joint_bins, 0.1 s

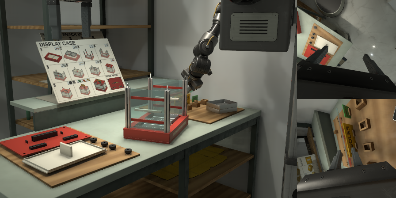R joints 80 66 -137 110 -22 -68 52, 440 -564 115, 51 -54 -67, -67 23 -70, 30. L joints -29 133 28 118 -64 28 145, 432 421 427, 0 0 -100, 0 100 0, 110. Torso joints 914. Base. Camera -50 1121 454, 37 -90 -22, -92 -38 0

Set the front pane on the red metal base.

126 129 131 127 130 129 125 69 128 128 128 128 128 128 128 255 127 128 128 128
